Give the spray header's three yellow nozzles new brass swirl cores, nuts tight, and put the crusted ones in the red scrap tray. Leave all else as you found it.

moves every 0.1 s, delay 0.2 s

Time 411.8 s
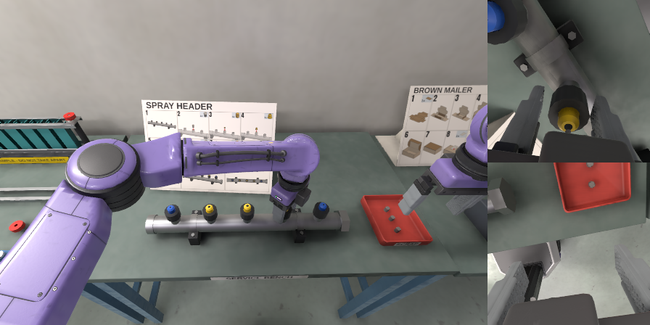C545 R600602316498600498600502501094e634570244 L526631333501600502448502415052e450561306 E500546

L500499500500430500500
L500499500500430500500
L500500500500430500500e510479491
L500500500500430500500
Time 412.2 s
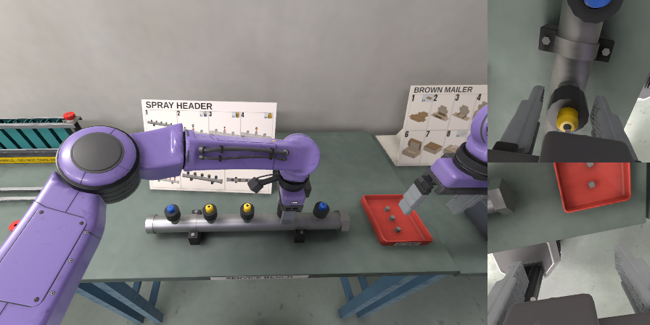C545 R600602316499600498600501501094e634570244 L526631331499600502521502402052e452554304 E500546

L500500500500429500500e511481490
L499499500500429500500
L499499500500429500500
L500499500500431500500e514481487
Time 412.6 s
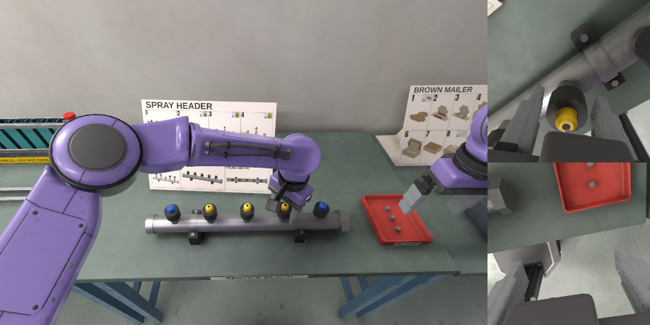C545 R600602316499600498600502501094e634570244 L527631330498600501582503443052e456547300 E500546

L500499500500440500500
L500500501500452500500
L500500501500469500500
hold
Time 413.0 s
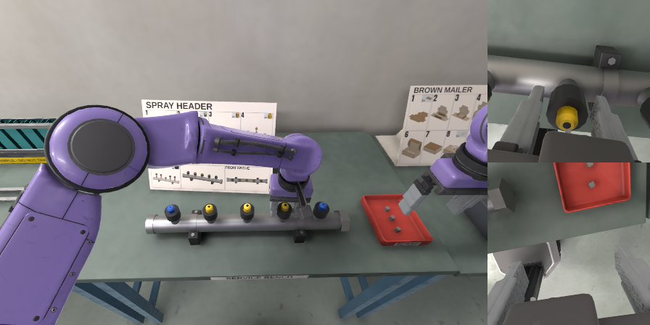C545 R600602316499600498600502501094e634570244 L528631330497600499599503510052e460542297 E500546

hold
hold
hold
hold
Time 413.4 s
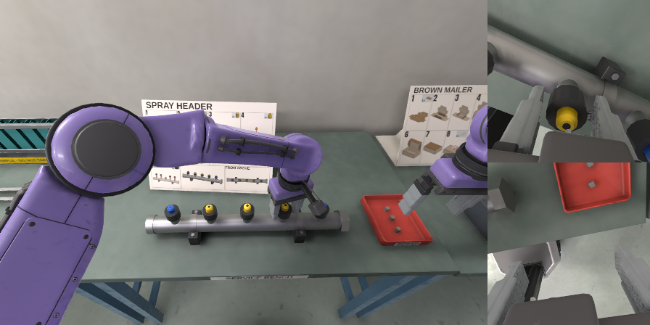C545 R600602316499600498600502501094e634570244 L529631331498600499595503530052e461541296 E500546

L500500500500500500460
L499500500500500500460
L499500500500500500460
L501499500500500499490
L501499500500500499490
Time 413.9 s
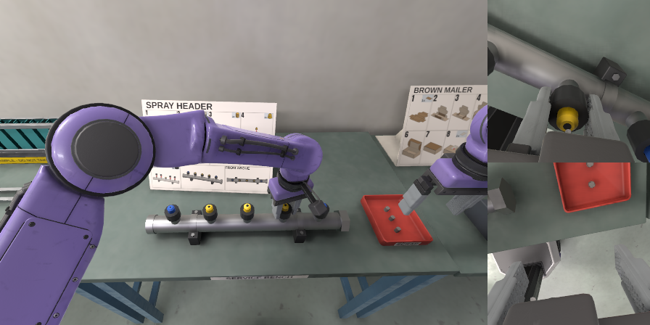C545 R600602316499600498600502501094e634570244 L528631331497600499595503530037e461541296 E500546

L501499500500500499490
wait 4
L501499500501510499500
L501499500500521499500
L501499500500536499500e489510509
L500499500500549499500
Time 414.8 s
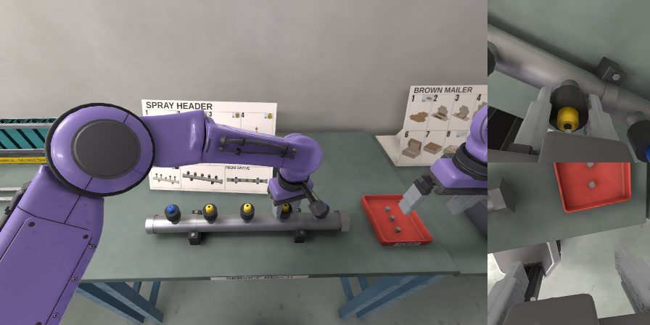C545 R600602316499600498600501501094e634570244 L528631331497600499596503526036e461541296 E500546

L500499500500557499500
L500499500500562499500e485519513
L500499500500563499500
L500499500500563499500
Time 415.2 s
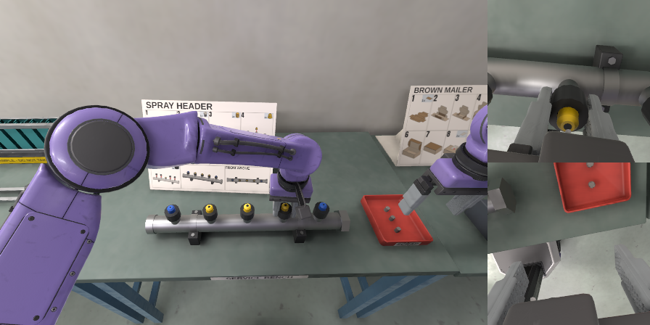C545 R600602316498600498600502501094e634570244 L527631330497600500595503469036e457545299 E500546

L501499500500563500500e488521511
L501499500500563500500
L500499500500563500500
L500500500500563499500e490521508
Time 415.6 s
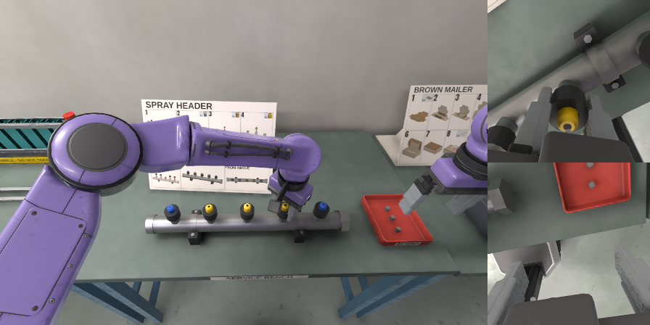C545 R600602316498600498600502501094e634570244 L526631331498600502554503416036e453552303 E500546

L500500500500563500500
L500500500500563500500e491523507
L500500500500563500500
L500500500500563500500
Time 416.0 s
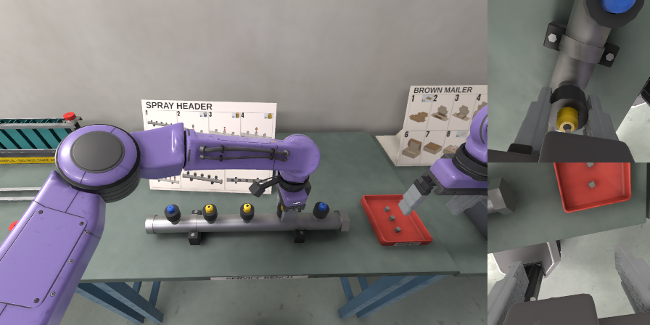C545 R600602316498600498600502501094e634570244 L526631332500600503490503401036e450558305 E500546

L500500500499563500500e495522504
L500500500499563500500
L500500500499563500500e495523503
L500500500499563500500
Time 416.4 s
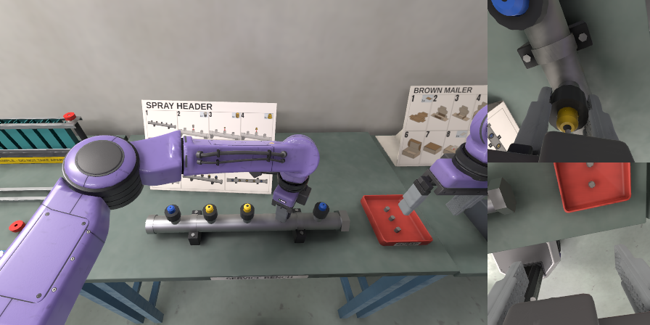C545 R600602316498600498600502501094e634570244 L526631333501600502437503423036e449564307 E500546

L500500500500563500500e498521503
L500500500500563500500
L500500500500563500500e499520502
L501500500500562500500
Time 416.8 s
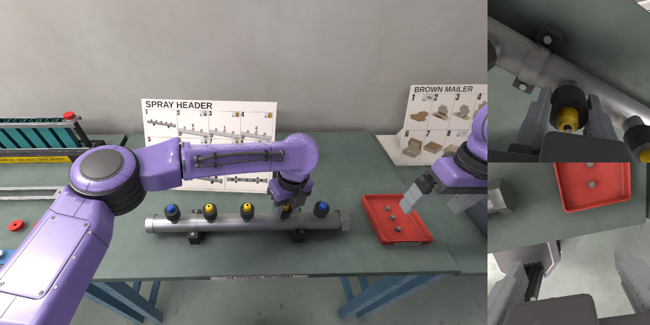C545 R600602316499600498600502501094e634570244 L527631334502600501402502479036e448570307 E500546

L501500500500554500500e500518500
L500500500500545500500
L500500500500536500500
L500500500500531500500
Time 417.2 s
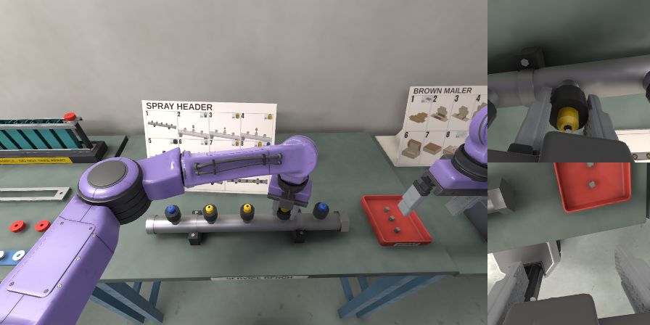C545 R600602316498600498600502501094e634571244 L528632334502600500409502541036e447576307 E500546

L500499500500527500500e501509500
L500499500500525500500
L500499500500522500500
L500499500500520500500
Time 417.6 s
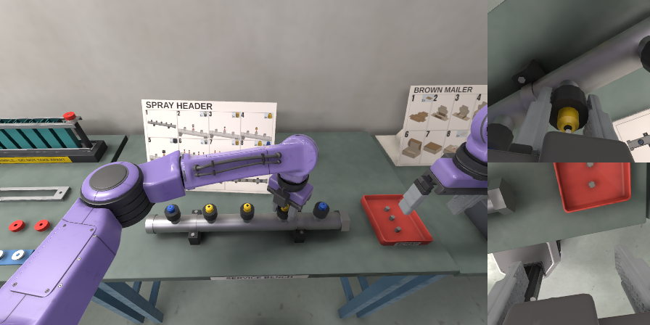C545 R600601316499600498600501501094e634570244 L529631334502600499429502571036e447578307 E500546

L500499500500515500500
hold
L500499500
hold
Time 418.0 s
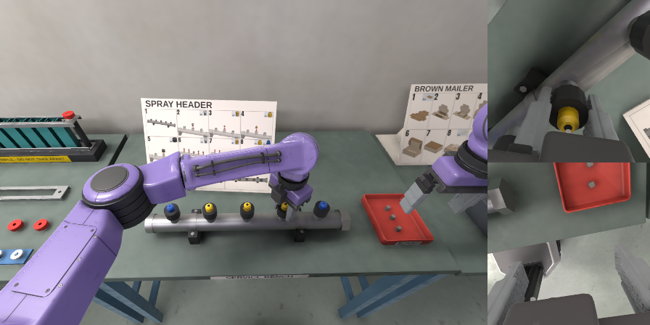C545 R600601316499600498600502501094e634570244 L529630334502600498442502581036e447578307 E500546

hold
hold
L500499500500504500500
L500499500500508500500
L500499500500511500500
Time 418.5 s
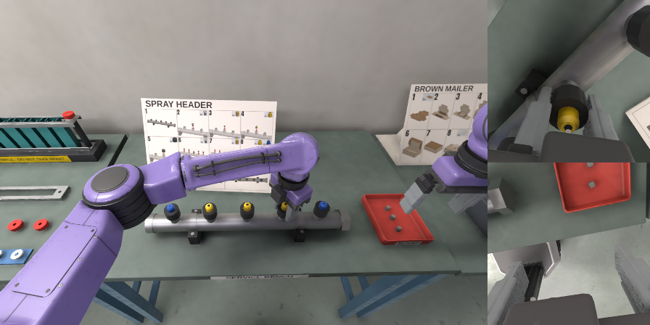C545 R600601316499600498600502501094e634570244 L529630334502600498443502582036e447579307 E500546

L500500500500512500500
hold
L500500500500506500500
hold
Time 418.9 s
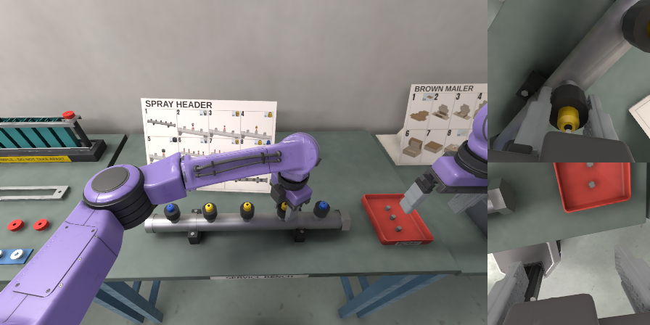C545 R600601316498600498600502501094e634570244 L529630333502600498450502587036e447579307 E500546

hold
hold
L500499500500506500500
L500499500500509500500
